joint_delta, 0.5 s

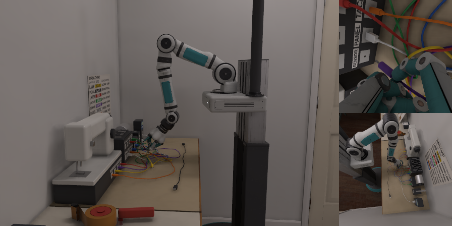R joints 2 57 134 8 -48 -142, 496 -42 79, 60 -13 -79, -51 70 -50, 23, tips 0 24 113, 7 -4 133, -16 -19 81, -6 7 133, -27 -9 147. Torso joints 814. Base. Camera 384 1657 561, -1 -99 -15, -100 1 0

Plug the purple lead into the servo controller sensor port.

R471558385499559493496t500504493i494504495m504502512r506495495l500500500 B500500500
